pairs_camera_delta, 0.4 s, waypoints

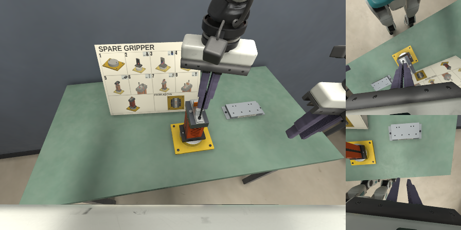R 349 51 400, 0 58 82, 100 5 -4, 24. L 82 -33 389, 0 59 81, -98 -16 12, 4. Base. Head 0 54. Camera 1358, 0 -58 -81

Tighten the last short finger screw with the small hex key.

R: position x=+0 y=+0 z=+0 | L: position x=+2 y=+2 z=+1 rotation rx=+0.1 ry=+28.5 rz=+39.6 grip=-4 | base forward=+0 left=+0 turn_left=+0.0 | head pan=+0.1 tilt=-0.1
